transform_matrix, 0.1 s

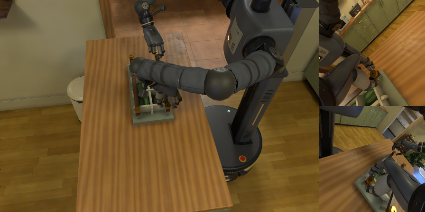R 459 -63 90, 0 0 -100, -44 90 0, 33, tips 15 23 124, 23 71 125, 7 71 125, -10 40 66, -22 39 59. L 436 266 93, 0 0 -100, 99 -10 0, 33, tips 15 -23 124, 24 -71 125, 6 -71 125, -10 -40 66, -22 -39 59. Base. Camera 512 916 930, -4 -61 -79, -100 7 0
right matrix: -0.896 -0.444 -0.002 0.459 -0.444 0.896 -0.001 -0.063 0.002 0.000 -1.000 0.090; gripper: 0.033; thumb: 0.015 0.023 0.124; index: 0.023 0.071 0.125; middle: 0.007 0.071 0.125; ring: -0.010 0.040 0.066; little: -0.022 0.039 0.059
left matrix: 0.103 0.995 -0.004 0.436 0.995 -0.103 0.000 0.266 -0.001 -0.004 -1.000 0.093; gripper: 0.033; thumb: 0.015 -0.023 0.124; index: 0.024 -0.071 0.125; middle: 0.006 -0.071 0.125; ring: -0.010 -0.040 0.066; little: -0.022 -0.039 0.059
base: 0.000 0.000 0.000

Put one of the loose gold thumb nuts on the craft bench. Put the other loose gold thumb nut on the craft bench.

right matrix: -0.894 -0.448 -0.002 0.459 -0.448 0.894 -0.001 -0.064 0.002 0.000 -1.000 0.090; gripper: 0.031; thumb: 0.015 0.025 0.124; index: 0.023 0.069 0.125; middle: 0.007 0.069 0.125
left matrix: 0.099 0.995 0.000 0.436 0.995 -0.099 0.000 0.266 0.000 0.000 -1.000 0.093; gripper: 0.031; thumb: 0.015 -0.025 0.124; index: 0.024 -0.068 0.125; middle: 0.006 -0.069 0.125; little: -0.021 -0.039 0.059
